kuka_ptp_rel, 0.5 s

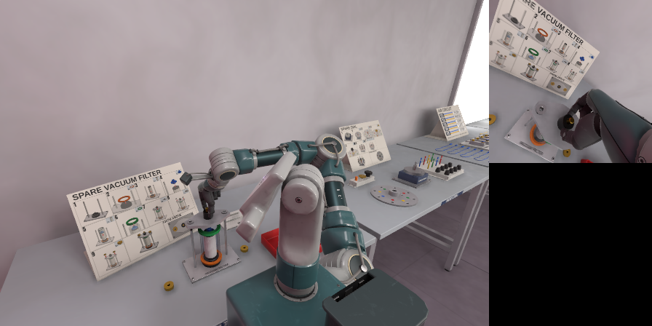R joints 130 31 -97 114 91 -84 84, 463 8 212, -1 2 -100, 100 -1 -1, 13, tips 15 27 124, 16 66 125, 7 45 63, -10 42 56, -22 42 51. Torso joints 564. Base. Camera -204 253 657, 80 -47 -37, -51 -86 -2

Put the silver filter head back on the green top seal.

PTP_REL {A1 -0.65, A2 0.09, A3 -0.36, A4 0.81, A5 -0.88, A6 0.41, A7 0.78}
GRIP(0.0)
